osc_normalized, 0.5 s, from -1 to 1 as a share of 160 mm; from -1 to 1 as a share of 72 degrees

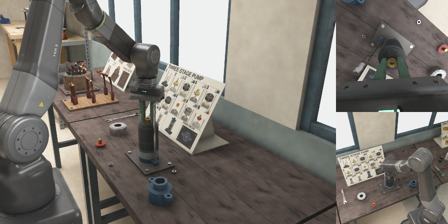R 493 154 174, 0 0 -100, -63 77 0, 24. Base. Camera 32 -769 606, 47 80 -37, 86 -51 0

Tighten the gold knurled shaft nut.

[0.000, 0.000, 0.000, 0.000, 0.000, 0.080, 0.29, 0.000, 0.000, 0.000]
